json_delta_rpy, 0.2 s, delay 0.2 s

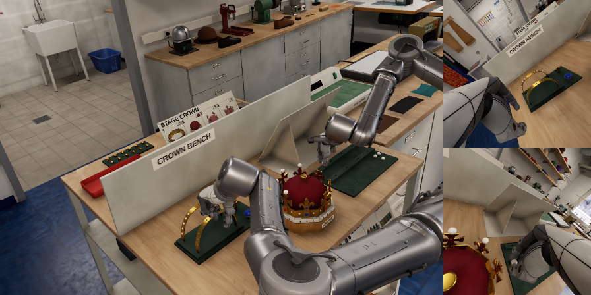R 583 -77 1032, 4 -2 -100, 71 -70 5, 5, tips 16 38 134, 26 60 135, 7 59 135, -11 47 60. L 568 426 1101, 0 0 -100, -100 0 0, 16, tips 15 -28 134, 17 -73 135, 7 -47 80, -11 -44 71. Base. Camera -81 898 1797, 68 -53 -50, -66 -74 -11

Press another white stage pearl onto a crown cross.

{"right": {"position": {"x": 0.1, "y": 0.6, "z": -6.0}, "rotation": {"roll": 0.0, "pitch": 0.3, "yaw": -0.4}, "grip": 0.00}, "left": {"position": {"x": 0.0, "y": -0.8, "z": 0.3}}}
